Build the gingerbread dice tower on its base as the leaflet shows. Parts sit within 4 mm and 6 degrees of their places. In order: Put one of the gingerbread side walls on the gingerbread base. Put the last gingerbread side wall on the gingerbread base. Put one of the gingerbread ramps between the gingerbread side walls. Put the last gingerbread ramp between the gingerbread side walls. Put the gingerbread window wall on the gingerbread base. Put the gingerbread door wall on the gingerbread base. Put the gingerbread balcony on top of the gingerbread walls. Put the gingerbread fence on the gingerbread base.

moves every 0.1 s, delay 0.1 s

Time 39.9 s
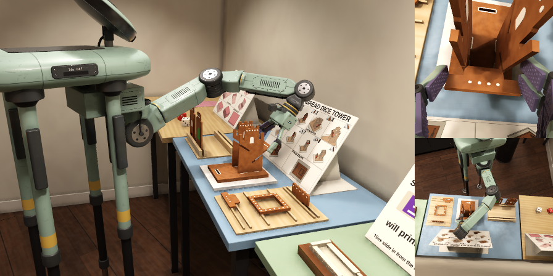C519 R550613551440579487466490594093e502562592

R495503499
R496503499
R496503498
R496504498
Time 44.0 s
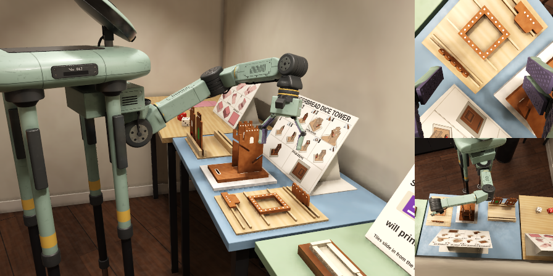C519 R552596498490597476408500538105e506561583

R482511481497470498500e503521515
R482512484496469497503e496511518
R482512488495470497500e493506518
R481512491494470496500e493506518
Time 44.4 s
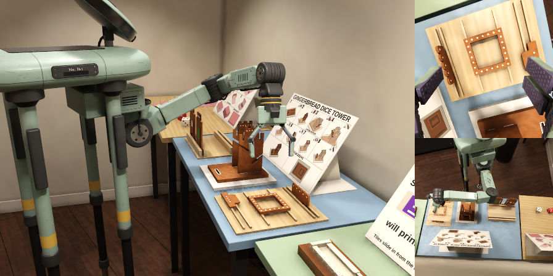C519 R544601491508595470400506493108e506566590

R481514494493469496495e490499517
R482514495493470496494e490497515
R482514497493471496500e495503509
R483514497492470495500e499505505
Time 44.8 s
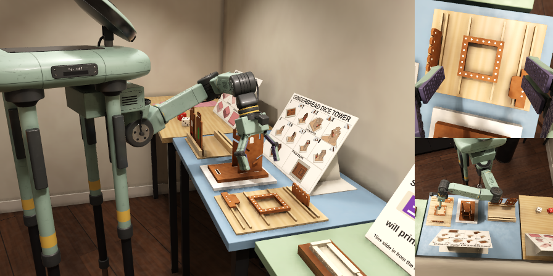C519 R536607489528591469415509449102e502566596

R482514497492470495500e503504498
R480514496492469495500e507502491
R481514497492470494500e511503483
R482514498493471493503e514502477
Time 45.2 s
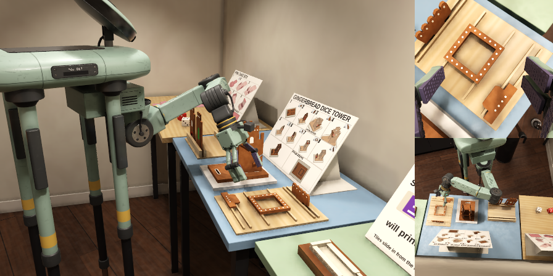C519 R528613488549584476447507415102e505568592

R482514499492471492503e512493470
R483513500492472490503e509484465
R482513502493472488495
R483513503494474486500
